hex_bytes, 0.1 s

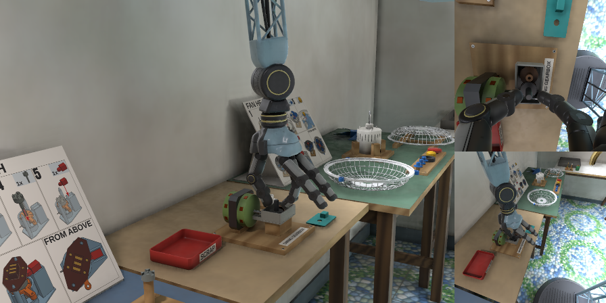R 109 382 1137, 3 100 -2, 85 -4 -53, 24, tips 0 -25 176, 30 125 157, 0 22 178, -30 125 157. Camera 480, -1 23 97, 100 2 0

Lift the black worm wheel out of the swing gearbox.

800800800800800800D76800800800800800800800800800800800800
